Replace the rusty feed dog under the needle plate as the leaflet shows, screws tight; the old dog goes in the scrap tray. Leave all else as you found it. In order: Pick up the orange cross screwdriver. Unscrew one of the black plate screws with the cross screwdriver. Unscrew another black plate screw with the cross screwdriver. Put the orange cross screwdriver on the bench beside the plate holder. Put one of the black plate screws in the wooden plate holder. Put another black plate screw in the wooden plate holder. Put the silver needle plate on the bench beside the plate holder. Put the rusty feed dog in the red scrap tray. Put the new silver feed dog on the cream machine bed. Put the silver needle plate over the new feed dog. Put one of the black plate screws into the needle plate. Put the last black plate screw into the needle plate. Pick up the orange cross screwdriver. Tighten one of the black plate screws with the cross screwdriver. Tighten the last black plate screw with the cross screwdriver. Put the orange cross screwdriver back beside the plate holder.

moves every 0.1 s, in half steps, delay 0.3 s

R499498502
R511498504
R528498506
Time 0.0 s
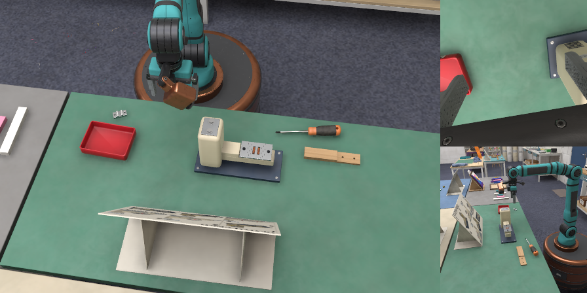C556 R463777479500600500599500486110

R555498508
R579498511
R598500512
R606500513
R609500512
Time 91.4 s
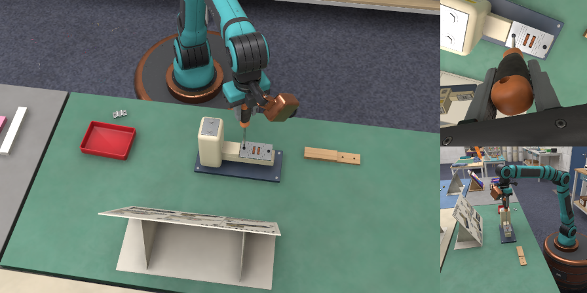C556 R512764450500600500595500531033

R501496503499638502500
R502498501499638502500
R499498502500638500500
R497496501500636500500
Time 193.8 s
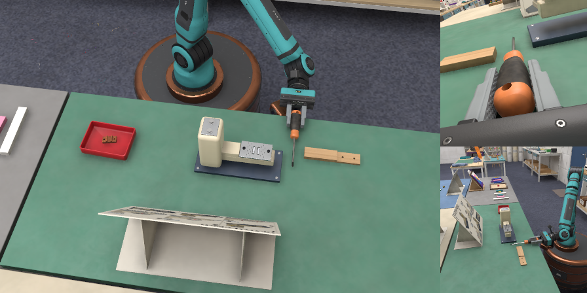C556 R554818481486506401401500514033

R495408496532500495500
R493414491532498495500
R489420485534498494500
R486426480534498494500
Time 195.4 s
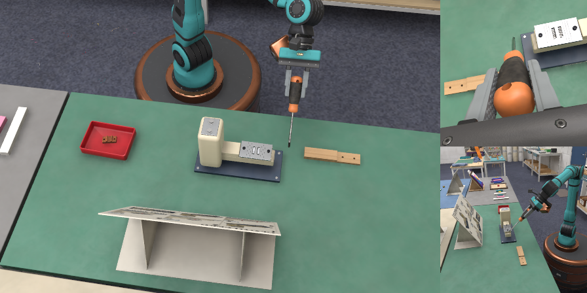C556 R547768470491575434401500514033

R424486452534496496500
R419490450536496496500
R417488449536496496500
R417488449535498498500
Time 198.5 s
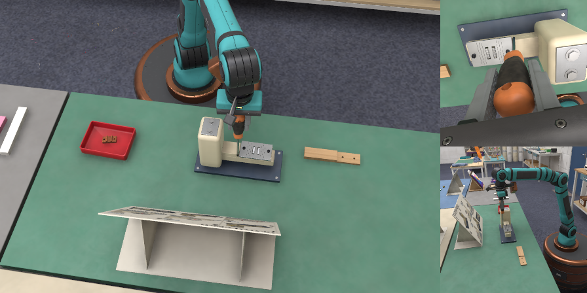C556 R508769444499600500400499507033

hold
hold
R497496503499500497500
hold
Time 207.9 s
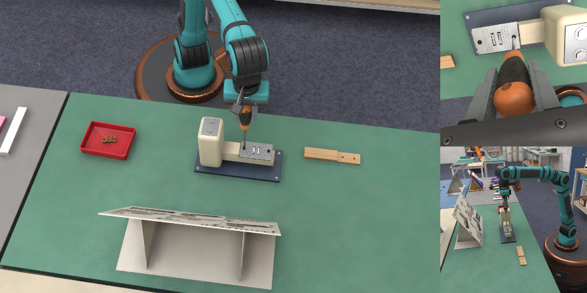C556 R512767449499600500400499509033

R496500505498638499500
R499500504498638499500
R499500504498638499500
R499500504498638499500
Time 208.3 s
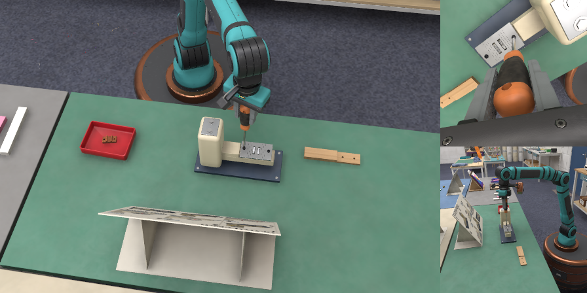C556 R512767450499600500426499567033

R497500503499638497500
R497500503499638497500
R499500504498638499500
R499500504498638499500
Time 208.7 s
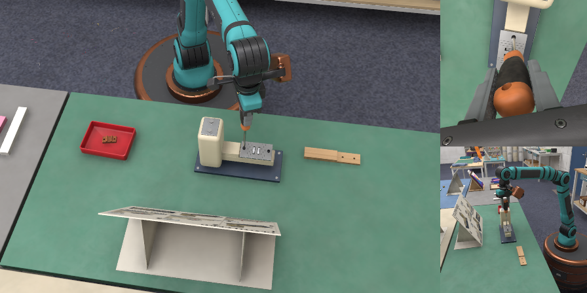C556 R512767450499600500495500600033

R500500504497638501500
R499500504498638499500
R499500504498638499500
R499500504498638499500
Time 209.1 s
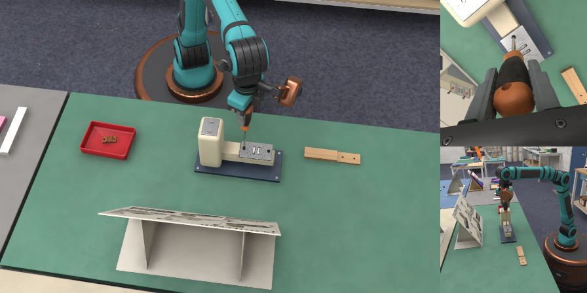C556 R512767450500600501559500580033

R502500501499638502500
R502498501499638502500
R502498501499638502500
R497498503498638499500
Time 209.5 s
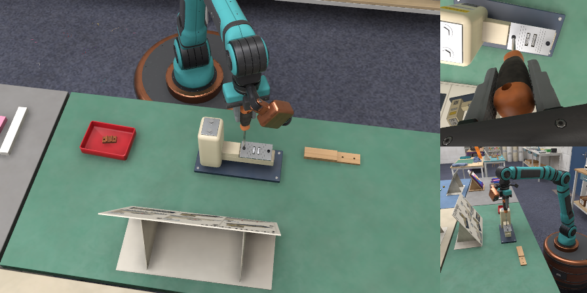C556 R512767450501600500599499515033

R497500501498638499500
R498500499500636500500
R503500499501636503500
R501498498501630503500
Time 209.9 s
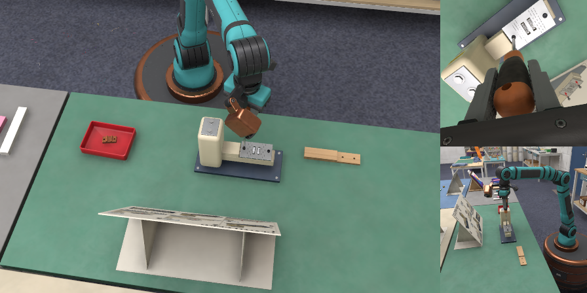C556 R513767450500600500574499433033

R499494502499594502500
R497488501500552500500
R497482501
R497480503
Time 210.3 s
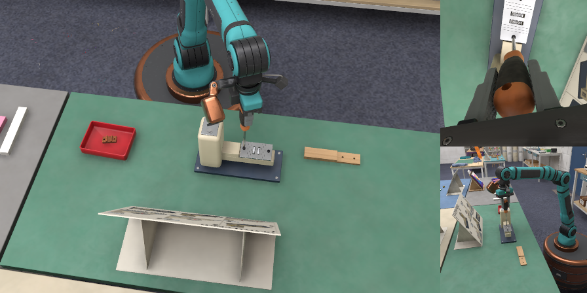C556 R513767450500600500515500401033

hold
R499490504
hold
hold
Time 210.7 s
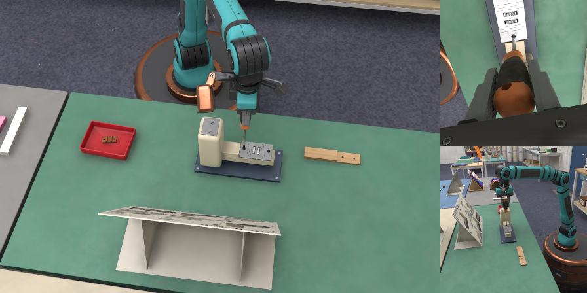C556 R513765449500600500493500400033

hold
R499496504500456500500
R499496504500412500500
R499496504500376500500
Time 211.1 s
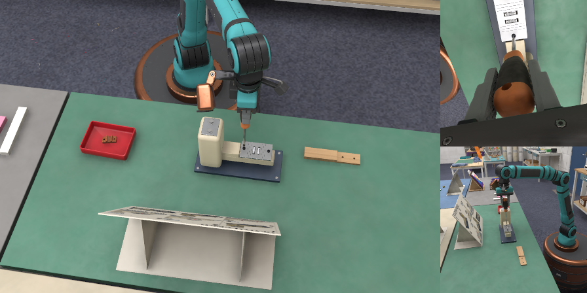C556 R513764450500600500493500400033

R496498505498366499500
R495498507498364499500
R495496507498364499500
R499496504500364500500
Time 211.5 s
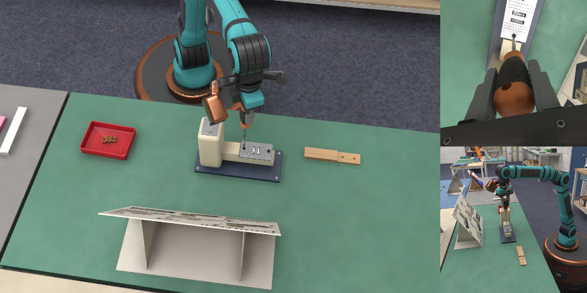C556 R513764450499600500539501408033

R497496503500364500500
R497496503500362500500
R493496502501362498500
R493496502501362498500
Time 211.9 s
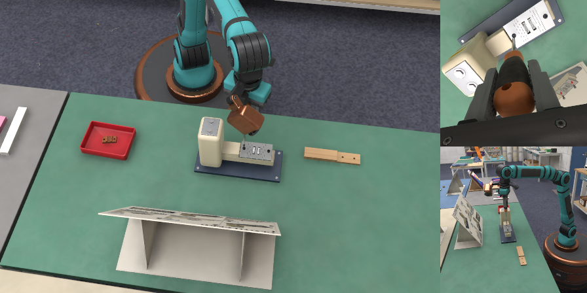C556 R513764450499600499593500462033

R498498499502364501500
R498498499502364501500
R500496500502364501500
R497496503500362500500
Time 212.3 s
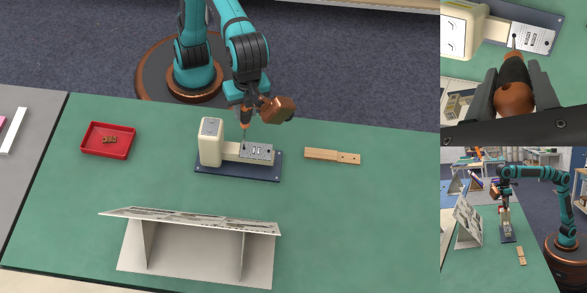C556 R512764450500600500592500539033

R493496502501362498500
R497496503500362500500
R498496499502364501500
R501498498502364501500
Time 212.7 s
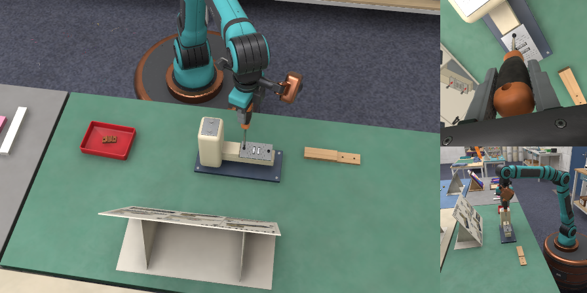C556 R512764450500600500538500592033

R501498498502362501500
R499498502500362500500
R499496502500362500500
R499496504500364500500
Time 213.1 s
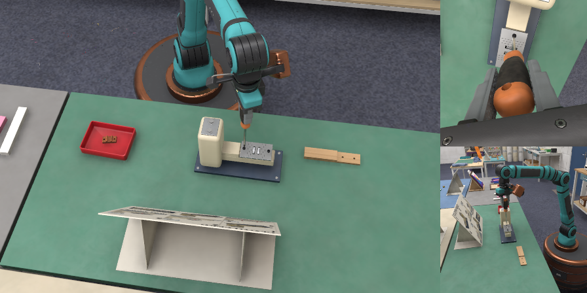C556 R512764449500600500462500592033

R500496504499370502500
R500502504499406502500
R500508504
R497512501500482500500
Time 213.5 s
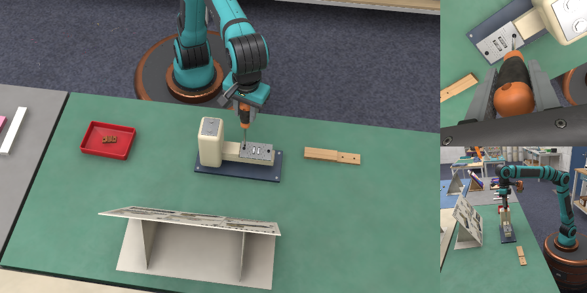C556 R512764449500600500408500538033

R497512501500504500500
R497508501500542500500
R499502504500586500500
R499500502500618500500
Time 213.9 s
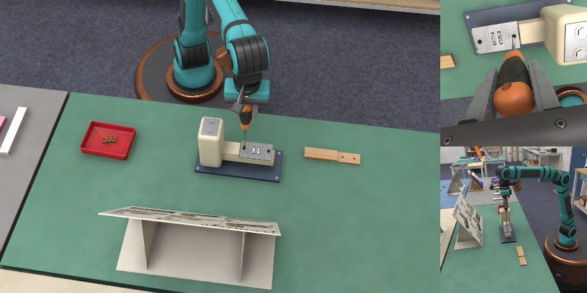C556 R512766449500600500400500508033

R497500503501632498500
R497500501501636498500
R496500505499638497500
R496500505499638497500
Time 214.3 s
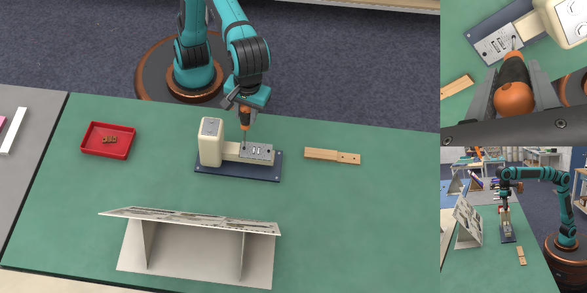C556 R512767450499600500414499551033

R496500505499638497500
R496500505499638497500
R499500502500638500500
R499500502500638500500
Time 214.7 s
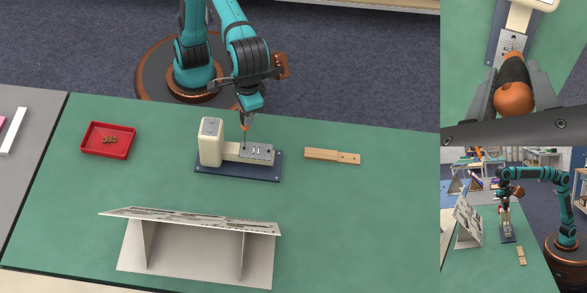C556 R512767450499600500485500599033

R500500504498638499500
R499500504498638499500
R500500504497638501500
R500500504498636499500
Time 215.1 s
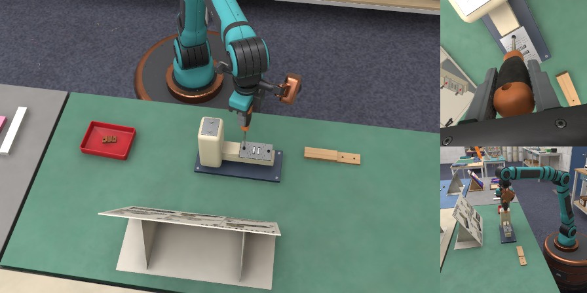C556 R512767450500600501551499586033

R499500502500636500500
R499500504498636499500
R500500500500638500500
R502500501499638502500
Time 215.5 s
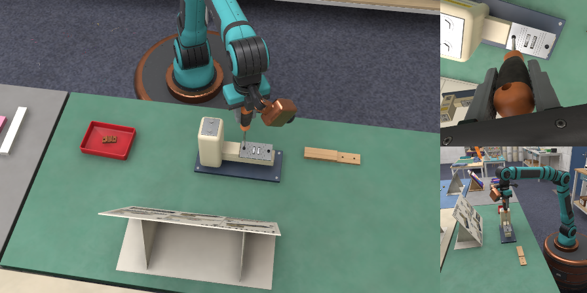C556 R512767450500600500597500524033

R501500503499638502500
R502500501499638502500
R497500501500636500500
R498500499500636500500
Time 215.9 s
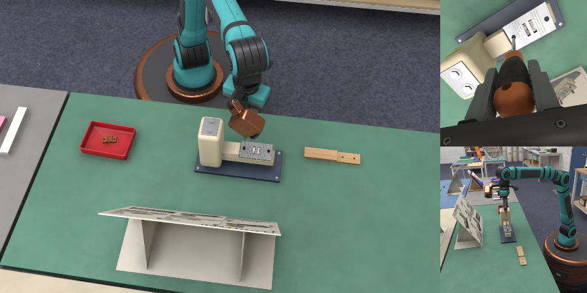C556 R513767450500600500586500449033

R497498501500630500500
R501494503499594502500
R501488503499552502500
R499482504
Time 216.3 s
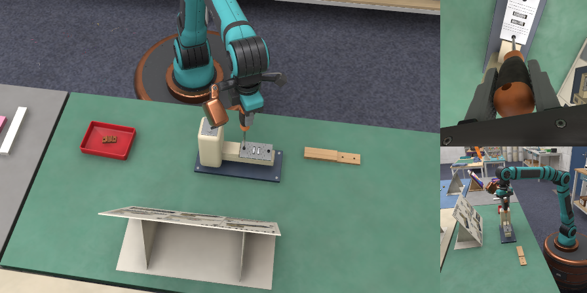C556 R513767450500600500525500403033

R499480504
R497484503
hold
hold
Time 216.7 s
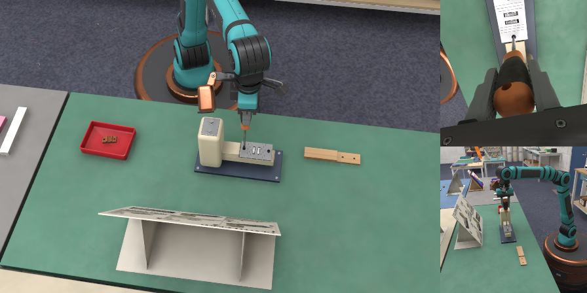C556 R513766450499600500493499400033

hold
R499496504500456500500
R499496504500412500500
R499496504500376500500
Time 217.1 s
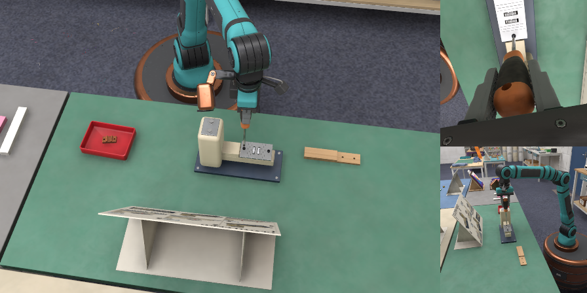C556 R513765450499600499493499400033

R497498503500368500500
R497498503500364500500
R497498503500364500500
R495496502501362498500
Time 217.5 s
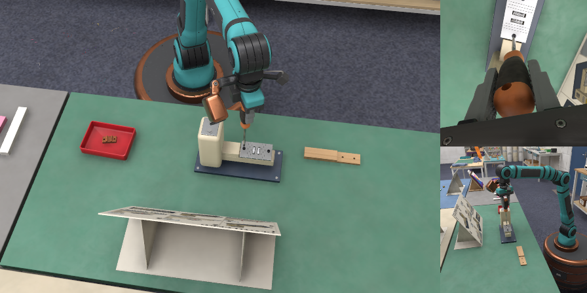C556 R513765450499600500548500412033

R495496502501364498500
R493496502501364498500
R497496503500362500500
R499496504500362500500
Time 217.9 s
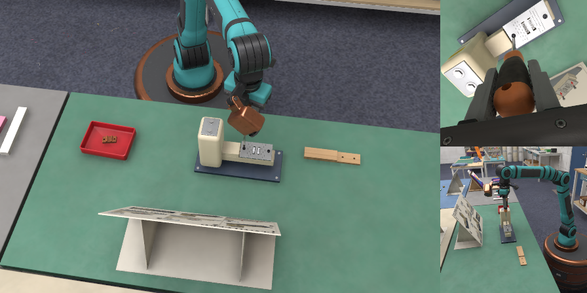C556 R513765450499600500593500462033

R499496504500362500500
R495496502501364498500
R493496502501364498500
R497496503500364500500
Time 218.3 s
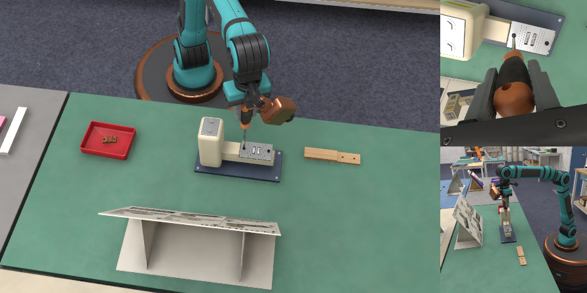C556 R513765450499600500588501548033

R497496501500364500500
R501496498502362501500
R499498497502362501500
R499498497502362501500
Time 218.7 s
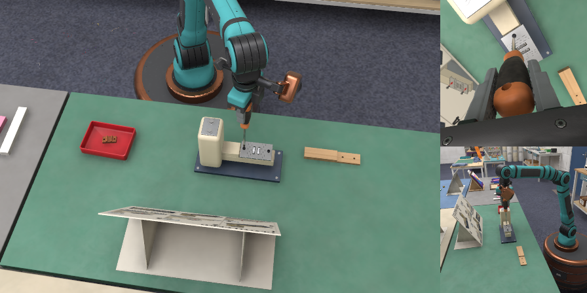C556 R512765450500600499529501596033

R497498501500364500500
R499496502500364500500
R499496502500364500500
R501496503499362502500
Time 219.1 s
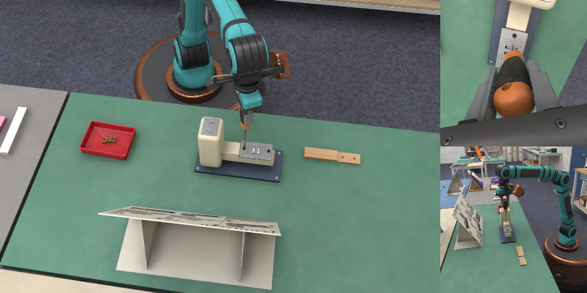C556 R512765449500600500453500588033

R501498503499370502500
R500502504499406502500
R499508504500448500500
R497512503
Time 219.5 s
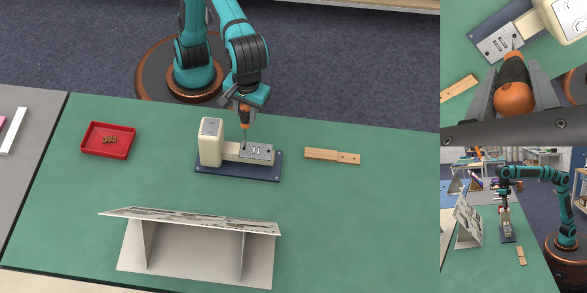C556 R512765449500600500405500530033

R497512501500502500500
R497506501500542500500
R499502504500586500500
R499500502500620500500
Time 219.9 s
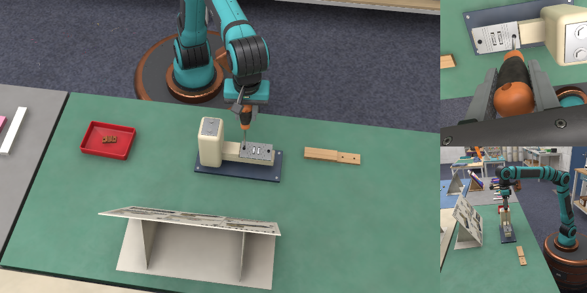C556 R512766449500600500400500508033

R497500501500632500500
R496500500501636498500
R494500504499636497500
R494500504499638497500
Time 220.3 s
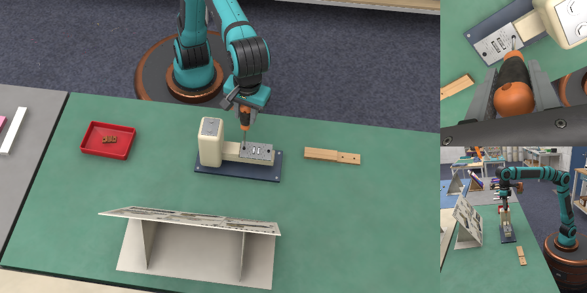C556 R512767449499600500420499560033

R496500505498638499500
R498500506498638499500
R498500506498638499500
R502500505497636501500
